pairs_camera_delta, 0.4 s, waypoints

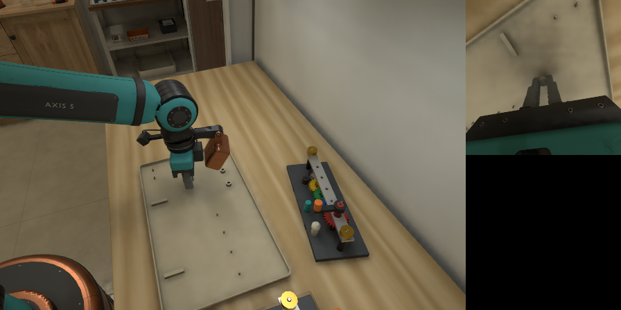R -110 65 743, 4 73 68, -9 -68 73, 15. Camera 1381, -4 -73 -69

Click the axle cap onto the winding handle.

position x=+69 y=-27 z=-65 rotation rx=+0.0 ry=+0.0 rz=+0.1 grip=-15
